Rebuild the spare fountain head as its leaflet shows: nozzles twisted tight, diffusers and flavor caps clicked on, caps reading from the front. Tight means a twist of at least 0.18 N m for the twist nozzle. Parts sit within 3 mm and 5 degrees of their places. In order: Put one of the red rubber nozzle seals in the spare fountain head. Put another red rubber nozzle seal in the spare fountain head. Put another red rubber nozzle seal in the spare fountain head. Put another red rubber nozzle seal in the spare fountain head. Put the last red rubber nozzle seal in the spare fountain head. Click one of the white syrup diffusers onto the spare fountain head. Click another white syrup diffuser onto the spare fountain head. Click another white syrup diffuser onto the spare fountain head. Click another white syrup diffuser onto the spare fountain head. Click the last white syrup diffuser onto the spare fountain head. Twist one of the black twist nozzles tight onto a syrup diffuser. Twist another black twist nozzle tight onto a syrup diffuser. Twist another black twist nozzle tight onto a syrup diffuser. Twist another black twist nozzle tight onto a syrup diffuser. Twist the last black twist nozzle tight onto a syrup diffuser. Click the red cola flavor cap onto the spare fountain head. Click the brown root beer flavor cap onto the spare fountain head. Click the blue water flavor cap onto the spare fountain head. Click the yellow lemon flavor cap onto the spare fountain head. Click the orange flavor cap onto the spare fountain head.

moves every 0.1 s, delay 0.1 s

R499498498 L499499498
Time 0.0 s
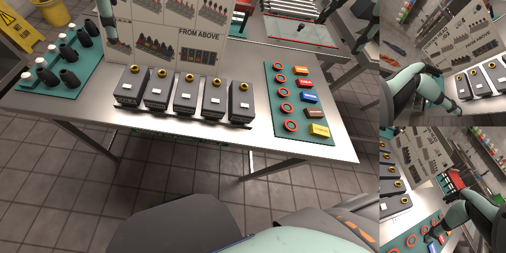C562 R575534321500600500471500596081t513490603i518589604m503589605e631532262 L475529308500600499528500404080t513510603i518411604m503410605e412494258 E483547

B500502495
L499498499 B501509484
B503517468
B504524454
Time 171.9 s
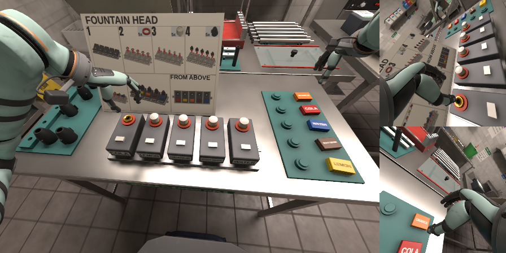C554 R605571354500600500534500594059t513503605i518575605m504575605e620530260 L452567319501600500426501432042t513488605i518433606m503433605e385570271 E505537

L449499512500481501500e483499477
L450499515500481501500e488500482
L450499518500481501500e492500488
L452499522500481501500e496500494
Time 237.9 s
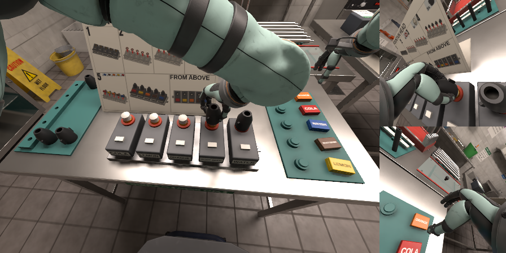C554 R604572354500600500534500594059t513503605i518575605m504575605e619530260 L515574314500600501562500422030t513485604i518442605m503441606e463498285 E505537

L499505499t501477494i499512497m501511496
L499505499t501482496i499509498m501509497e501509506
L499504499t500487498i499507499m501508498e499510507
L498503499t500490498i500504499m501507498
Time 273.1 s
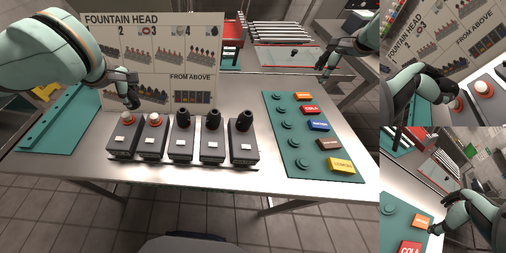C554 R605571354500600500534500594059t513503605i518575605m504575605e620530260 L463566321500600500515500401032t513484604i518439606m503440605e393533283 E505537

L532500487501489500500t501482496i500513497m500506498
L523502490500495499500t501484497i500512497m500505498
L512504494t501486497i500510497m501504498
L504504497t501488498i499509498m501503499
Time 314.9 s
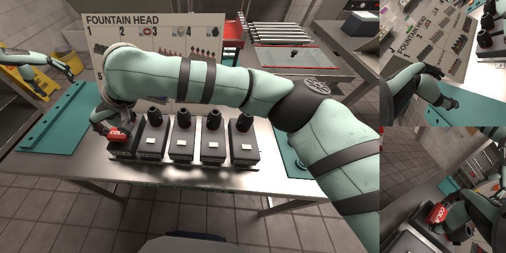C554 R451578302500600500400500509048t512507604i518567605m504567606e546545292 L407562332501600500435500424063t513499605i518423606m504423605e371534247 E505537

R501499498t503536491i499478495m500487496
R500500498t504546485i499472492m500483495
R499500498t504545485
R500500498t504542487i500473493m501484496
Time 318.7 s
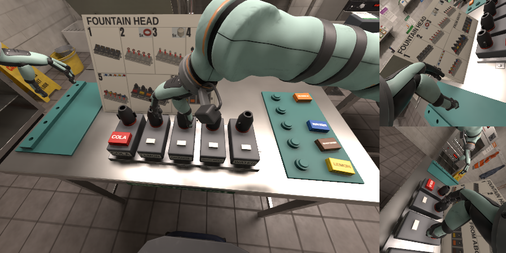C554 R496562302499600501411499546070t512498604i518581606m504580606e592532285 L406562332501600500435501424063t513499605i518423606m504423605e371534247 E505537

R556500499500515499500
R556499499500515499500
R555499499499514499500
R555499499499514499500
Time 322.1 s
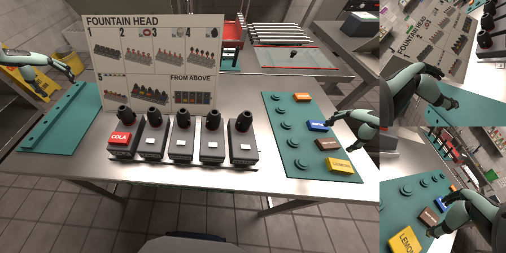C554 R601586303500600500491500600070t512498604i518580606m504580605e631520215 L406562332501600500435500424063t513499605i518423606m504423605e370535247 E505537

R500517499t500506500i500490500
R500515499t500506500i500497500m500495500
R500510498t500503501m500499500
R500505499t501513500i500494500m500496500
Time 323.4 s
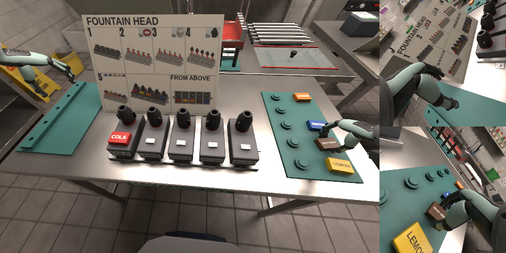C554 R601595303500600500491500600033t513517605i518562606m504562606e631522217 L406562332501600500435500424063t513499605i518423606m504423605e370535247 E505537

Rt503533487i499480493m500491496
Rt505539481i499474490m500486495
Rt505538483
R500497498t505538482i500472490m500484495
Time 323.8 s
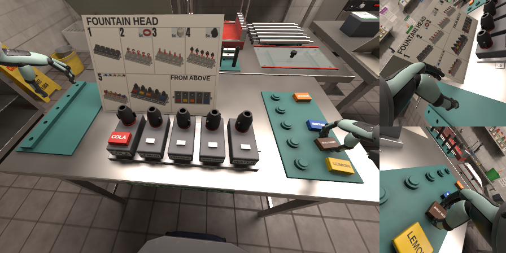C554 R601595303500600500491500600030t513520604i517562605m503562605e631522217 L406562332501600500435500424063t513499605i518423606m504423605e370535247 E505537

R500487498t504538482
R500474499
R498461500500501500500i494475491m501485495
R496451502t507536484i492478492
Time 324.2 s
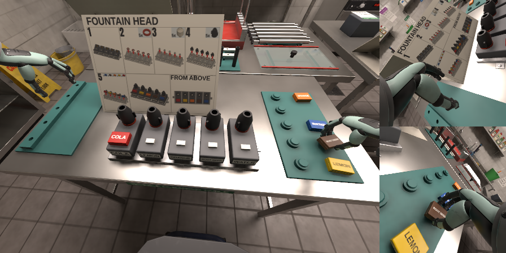C554 R601587303500600500491500600029t510519604i525559605m503562605e630519214 L406562332501600500435500424063t513499605i518423606m504423605e370534247 E505537

R491448506500502500500t508533486i492480493m500486495
R484452511500503500500t508531488i495480494m500487496
R474464518t507531488m500488496
R465478523500502500500
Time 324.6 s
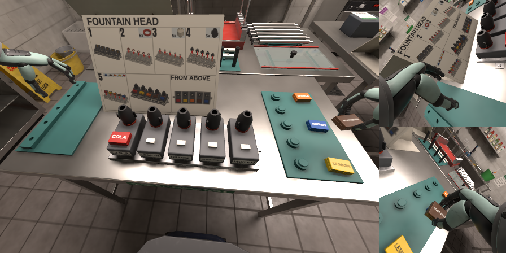C554 R595567307500600500494500600030t514519605i517561605m503561605e631521220 L406562332501600500435500424063t513499605i518423606m504423605e371535248 E505537

R457489523501503500500t503531488e499520555
R451496518501503500500e492515556
R448498509501502500500t501530489i500479494m501490497
R447498500501502500500
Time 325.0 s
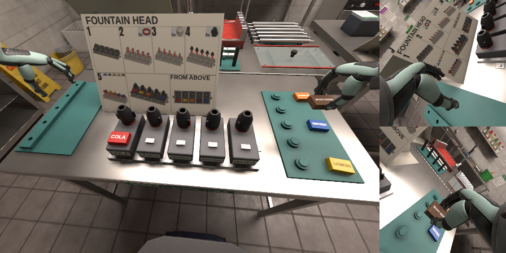C554 R575562316500600499498501600030t515519604i517561605m503561605e628527243 L406562332501600500435500424063t513499605i518423606m504423605e370534247 E505537

R447498493500503500500
R447499488500503501500
R449499485
R450499481500502501500
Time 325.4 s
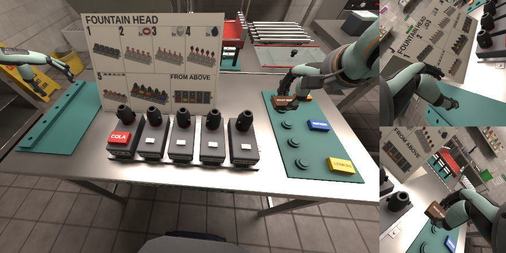C554 R552562313500600500502500600030t515519604i518561606m504561605e619526261 L406562332501600500435500424063t513499605i518423606m504423605e371534247 E505537

R451499479500503500500
R451500477500503500500t500531488i499479493
R452504477500502501500
R454509478500502501500
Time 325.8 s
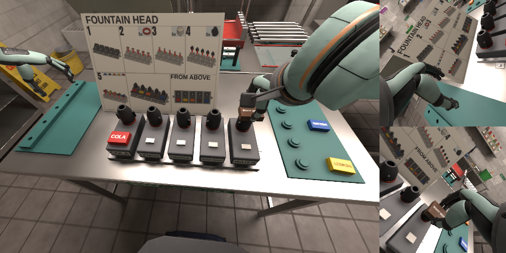C554 R530563304501600500506500600030t514519604i518561605m504562605e601518275 L406562332501600500435500424063t513499605i518423606m504423605e371534247 E505537

R462518482
R473525486499501501500
R485523491t504532488i499478493m500488496
R495517496
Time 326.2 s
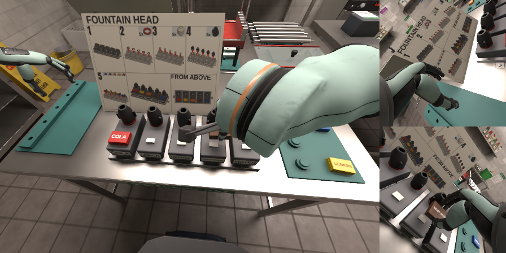C554 R515572297501600500508500600030t512519604i518561605m504562605e586517283 L406562332501600500435500424063t513499605i518423606m504423605e371534247 E505537

R500511498
R501506498
R501503499
R500501499
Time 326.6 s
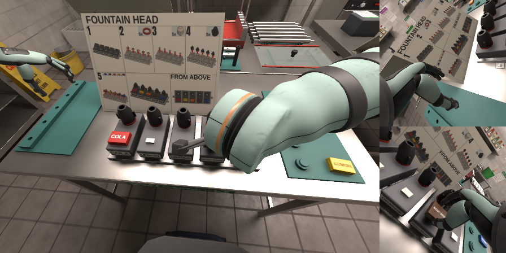C554 R514577296500600500508500600030t512519604i519561605m503562605e585520285 L406562332501600500435500424063t513499605i518423606m504423605e371534247 E505537

hold
R501499499
Rt504531488i498479493m501488496
hold
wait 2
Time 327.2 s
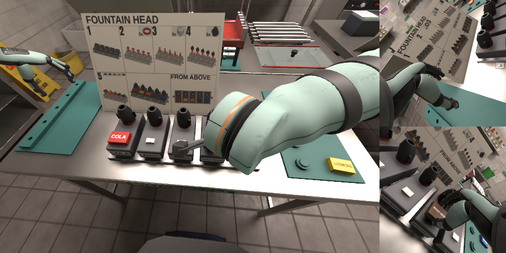C554 R514578296500600500508500600030t513519604i519561605m504562605e585520285 L406562332501600500435500424063t513499605i518423606m504423605e371534247 E505537

R502499498501503500500t504532487i498478493
R502500498501504500500e498502502
R501500498500503500500
R501501499
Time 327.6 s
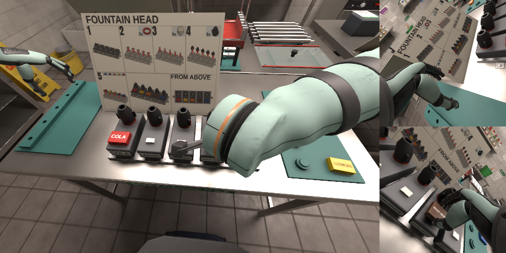C554 R515578296500600500512500599030t513519604i518561605m504562605e584520285 L406562332501600500435500424063t513499605i518423606m504423605e371534247 E505537

R501503499
R501506498
R501506499
R501506499
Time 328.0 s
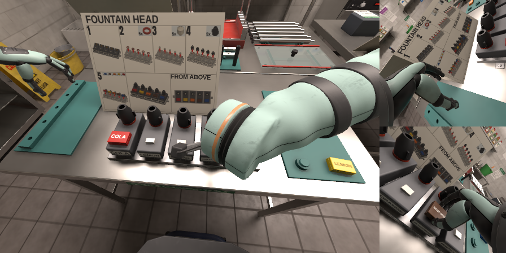C554 R515580296500600500513500599030t513519604i518561605m504562605e584521286 L406562332501600500435500424063t513499605i518423606m504423605e371534247 E505537

R501506499t505533486
R501506499
hold
Rt505535485i499477491m500488496
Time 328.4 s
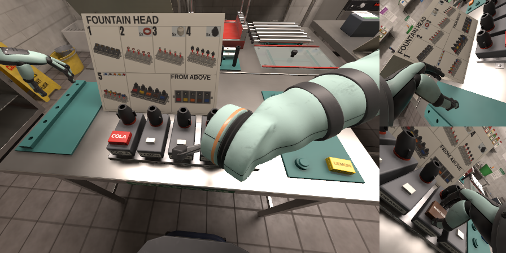C554 R515582296500600501512499599030t513519604i518561605m504562605e584523287 L406562332501600500435501424063t513499605i518423606m504423605e371534247 E505537

R501500500i499476491m500487496
R501497499t505537484
R501497499t505539482i499475491m500487496
R501497499
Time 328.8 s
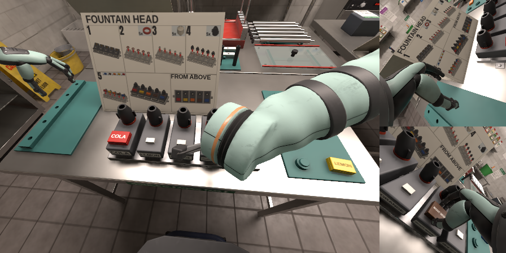C554 R515581296500600500512500599030t513518604i518560605m504561605e584522286 L406562332501600500435500424063t513499605i518423606m504423605e371534247 E505537

Rt505538483i498476491
Rt505536484m501488496
Rt505535485i499477492
Ri501478493m501489497
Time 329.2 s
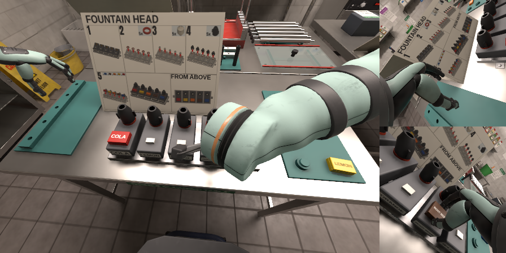C554 R515581296500600500512500599030t513518604i516560605m504561605e584521286 L406562332501600500435500424063t513499605i518423606m504423605e371534247 E505537

hold
R501498499t503534486
R501497499
hold
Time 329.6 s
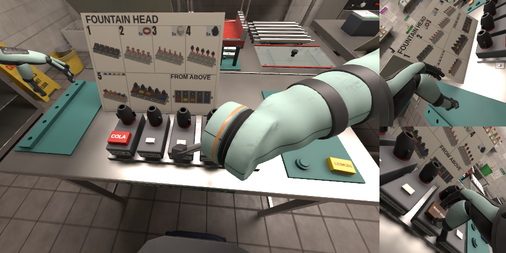C554 R515580296500600500512500599030t514518604i517560605m504561605e584521286 L406562332501600500435500424063t513499605i518423606m504423605e371534247 E505537

Rt503533487i500479493
Rm500490497
Rt503532488
Ri499480494
hold
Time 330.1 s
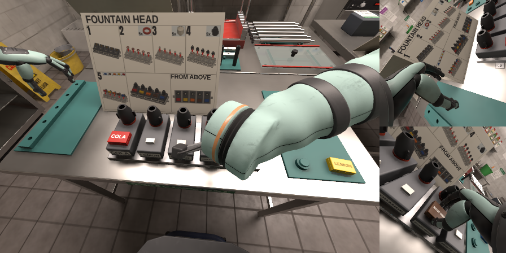C554 R515580296500600500513500599030t514518604i517561605m504561605e584521286 L406562332501600500435500424063t513499605i518423606m504423605e371534247 E505537

hold
R501495499
R501491499
R501491499t502533487i501479493m500489496
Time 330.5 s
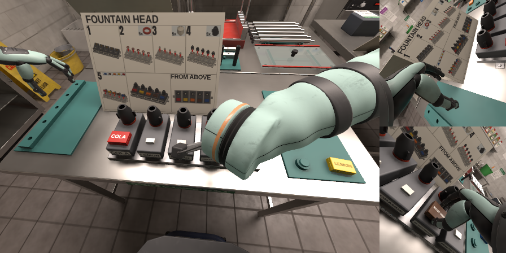C554 R515579296500600500512500599030t514519604i516561605m504561605e584520285 L406562332501600500435500424063t513499605i518423606m504423605e371534247 E505537

R501494499
R500496499t502534486i500478492
R500497499
hold
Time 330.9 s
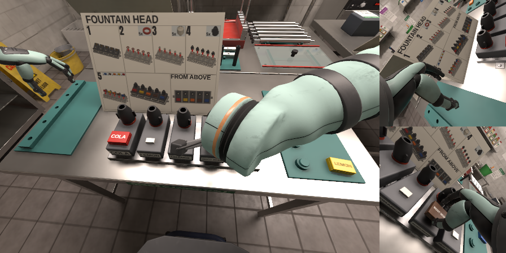C554 R515577296500600500513500599030t513519604i517561605m503561605e584519285 L406562332501600500435500424063t513499605i518423606m504423605e371534247 E505537

Rt504535485i500477492m501488496
Rt504536484i501476492m501487496
Rt504537484
hold
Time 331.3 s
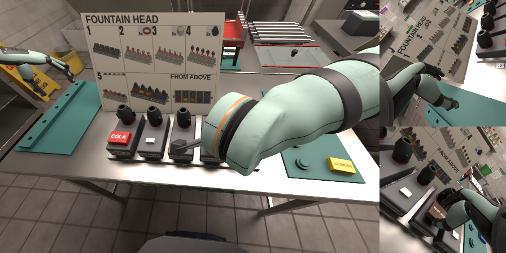C554 R515577296500600500513500599030t513519604i519560605m504561605e584519285 L406562332501600500435500424063t513499605i518423606m504423605e371534247 E505537

hold
R501500499500497500500t504535485i497477492m500487496
R501502499500495500500
R501504499t504534487i498478493m500488496
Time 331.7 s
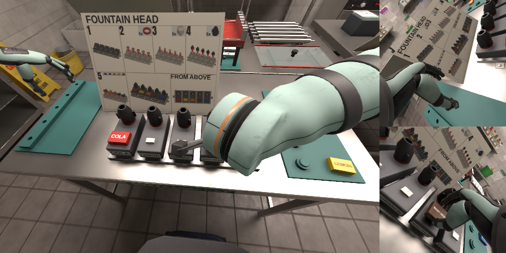C554 R515578296500600500509500600030t512519604i517561605m504561605e585520285 L406562332501600500435500424063t513499605i518423606m504423605e371534247 E505537

R501507499500499500500
R500508498
R500507498
R501506499
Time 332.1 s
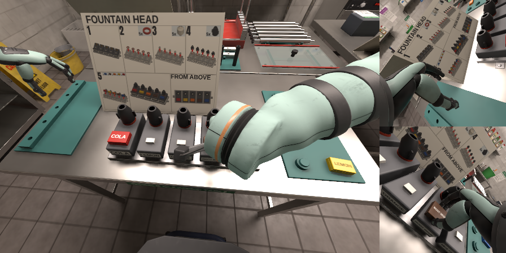C554 R514581296500600500508500600030t512518604i518560605m504561605e585523286 L406562332501600500435500424063t513499605i518423606m504423605e371534247 E505537

R501507499
hold
Rt505535486
R501501499t505536485i499477492m500488496e501506501
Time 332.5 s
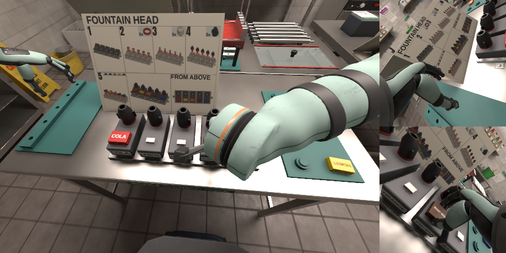C554 R514582297500600500508500600030t512518604i518560605m504561605e585524286 L406562332501600500435500424063t513499605i518423606m504423605e371534248 E505537

R501496499
R501496499
hold
hold
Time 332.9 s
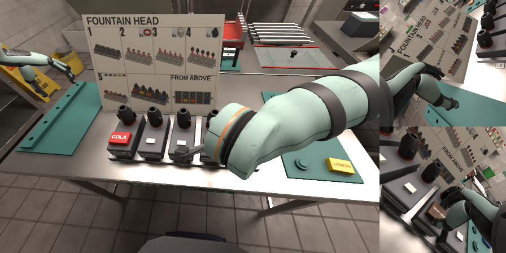C554 R515582296500600500508500600030t513518604i517560605m504561605e585524286 L406562332501600500435500424063t513499605i518423606m504423605e371534247 E505537

R501498499t502520494i500488497m500494498
Rt499500500i500499500m500499500
Rt500499500i500501500m500501500
R501497499t500499500i500502500m500502500
R501488499t500499500i500502500m500502500
R502476498500499500500t500498500i500503500m500503500
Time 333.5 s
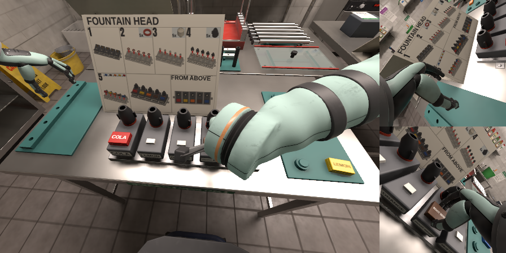C554 R515581296500600500508500600035t512515605i518563605m504563605e585522285 L406562332501600500435500424063t513499605i518423606m504423605e371534247 E505537

R509466497500496500500t500494500i500504500m500504500
R518460497500492500500t500496500i500502500m500502500e530492483
R529468496500488500500t500498500e542505478
R538480495500484500500
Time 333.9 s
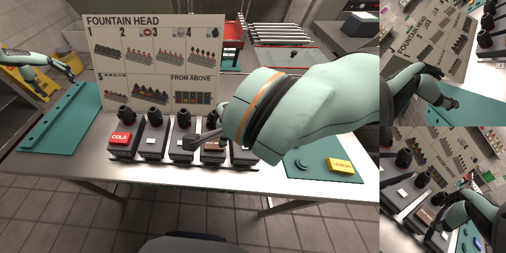C554 R520566295500600500499500600042t512511605i518566605m504566605e598518278 L406562332501600500435500424063t513499605i518423606m504423605e371534247 E505537

R543490495500483500500t500501500
R544496496500483500500
R542498500500483499500
R541499506500482499500
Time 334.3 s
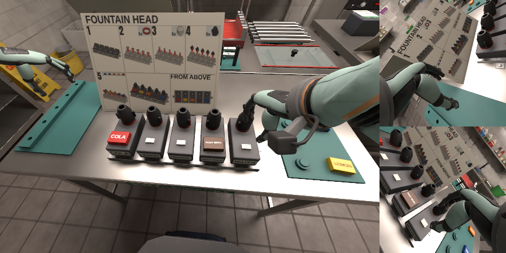C554 R538562294500600500473500596041t512512605i518566605m504566605e620527259 L406562332501600500435500424063t513499605i518423606m504423605e370534247 E505537

R540500514500482500500
R538499519500483500500
R535499524500483499500
R532499527500482499500
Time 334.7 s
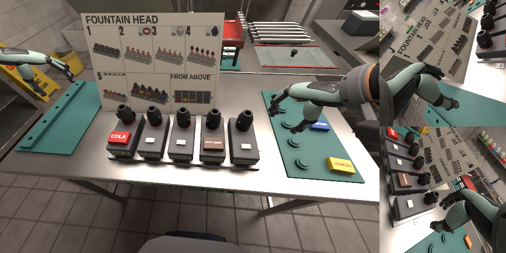C554 R555562301499600500449500586041t512512605i518566605m504566605e630531242 L406562332501600500435501424063t513499605i518423606m504423605e370534247 E505537

R532499528500482499500
R532499527501482499500
R534500524501482500500
R536499520501483500500
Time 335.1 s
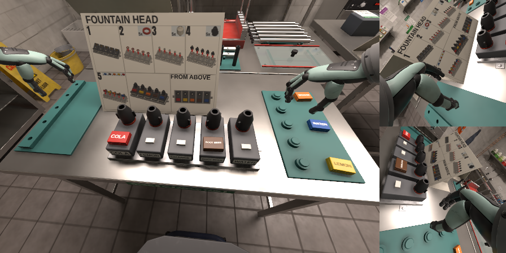C554 R569562314500600500427500568041t512512605i518566605m504566605e630536243 L406562332501600500435500424063t513499605i518423606m504423605e371534247 E505537

R539499514501483499500
R541500508500482499500
R541502503500482499500
R540507500501483499500
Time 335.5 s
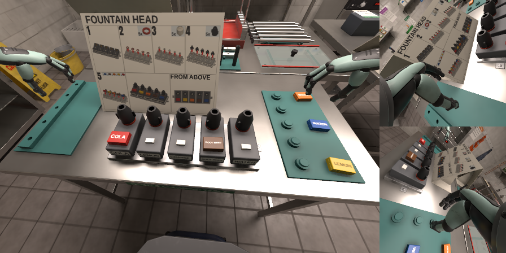C554 R586562320499600500411499546041t512512605i518566605m504566605e630539245 L406562332501600500435500424063t513499605i518423606m504423605e370534247 E505537

R535518498500483498500
R528528498500483498500
R519534498500486499500
R510535498500491499500
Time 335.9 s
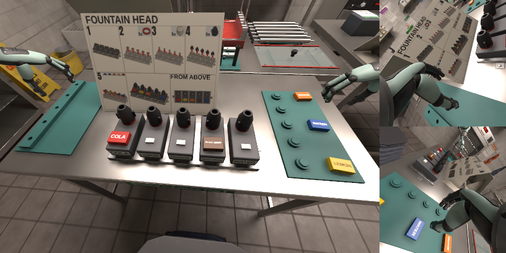C554 R600572320499600501403499523041t512512605i518566605m504566605e629545247 L406562332501600500435500424063t513499605i518423606m504423605e370534247 E505537

R504527498500496499500
R501517498
R500509499500500499500
R500505499
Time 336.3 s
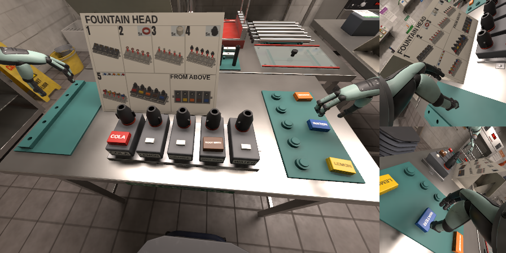C554 R602583320499600500401499517041t512512605i518566605m504566605e629549246 L406562332501600500435500424063t513499605i518423606m504423605e370534247 E505537

R500503499
R500501499
hold
hold
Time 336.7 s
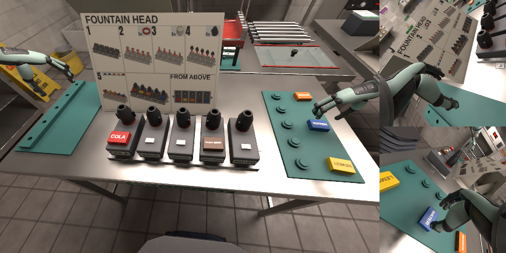C554 R602585320500600500401500517041t512512605i518566605m504566605e629549246 L406562332501600500435500424063t513499605i518423606m504423605e370534247 E505537

R500503498t500497500i500503500m500503500
R501507498t500492500i500509500m500508500
R501509498t500486500i500514500m500514500
R501509498
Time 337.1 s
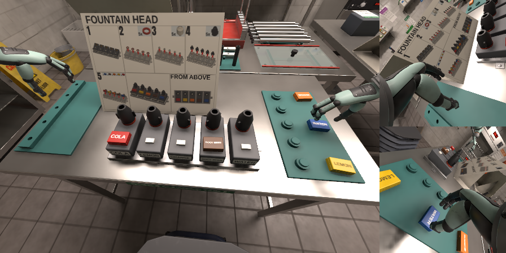C554 R602587320500600500401500517050t512508605i518571605m504571605e629551246 L406562332501600500435500424063t513499605i518423606m504423605e370534247 E505537

R501511498
R500511499
R500509499
R500506499
